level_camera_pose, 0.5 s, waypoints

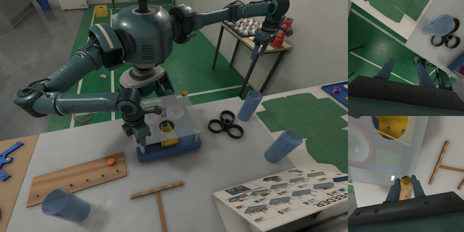R -126 528 331, 1 100 0, 63 0 -78, 29. L 433 401 763, 0 100 0, -81 0 -58, 60. Base. Camera 693, 1 76 65, 100 -1 0
R468632333501600500563500422029 L608600441500600500419500442060 B500500500

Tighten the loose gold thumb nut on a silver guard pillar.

R468632333500600500547500412001
